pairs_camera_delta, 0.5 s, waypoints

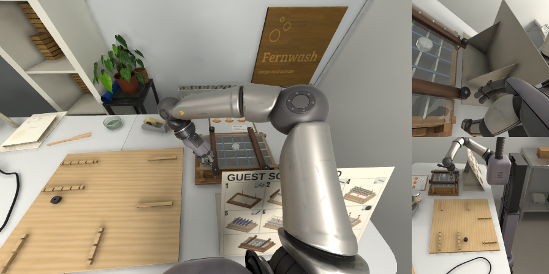R -11 74 482, 0 66 75, 81 44 -39, 38, tips 12 14 104, 20 64 105, 6 65 105, -8 34 55. Base. Head -6 49. Camera 563, 0 -66 -75

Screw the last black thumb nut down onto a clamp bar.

position x=-58 y=-16 z=+14 rotation rx=+0.1 ry=-22.6 rz=-25.6 grip=+1 thumb thumb_x=-1 thumb_y=-1 thumb_z=+0 index index_x=+0 index_y=+0 index_z=+0 middle middle_x=+0 middle_y=+0 middle_z=+0 ring ring_x=+0 ring_y=+0 ring_z=-1
